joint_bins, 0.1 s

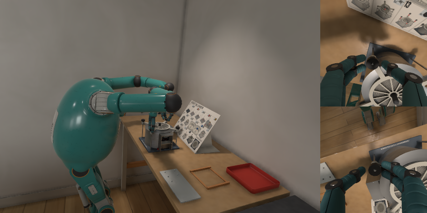R joints 96 63 -71 131 97 -87 15, 332 -132 158, 0 0 -100, 26 96 0, 33, tips 0 -26 146, 12 24 147, -12 24 147. L joints 102 39 -76 80 -85 89 -15, 520 49 157, 1 0 -100, 21 -98 0, 32, tips 0 25 145, 12 -24 147, -12 -24 147. Torso joints 469. Base. Camera -112 -1209 615, 40 88 -25, 92 -39 8

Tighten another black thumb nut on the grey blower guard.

126 127 131 127 128 126 81 67 128 128 128 128 128 128 128 128 128 128 129 127 130 127 126 174 66 128 128 128 128 128 128 128 128 128 128 128 128 128
